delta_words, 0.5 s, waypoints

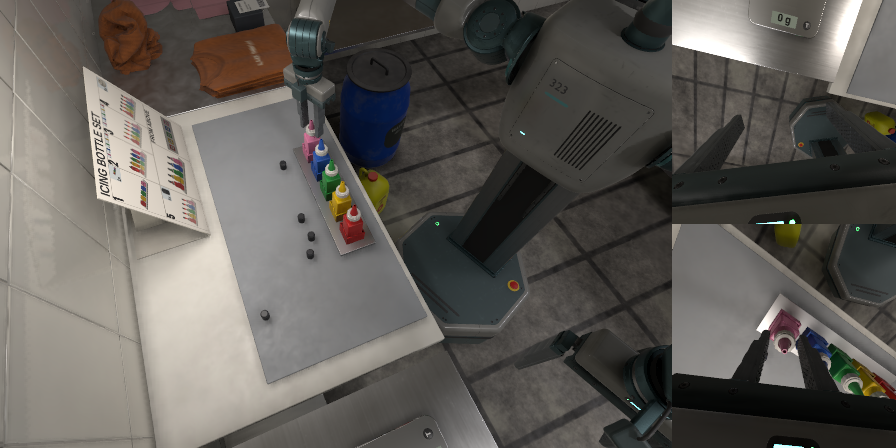R -53 741 720, 1 100 0, 75 0 -66, 43. L 342 579 40, 0 100 0, -69 0 73, 128. Base. Camera 876, 2 87 49, 100 -2 0

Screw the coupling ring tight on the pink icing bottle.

R right 0 cw 9 close 16 L right 1 tipaway 0 B500500500
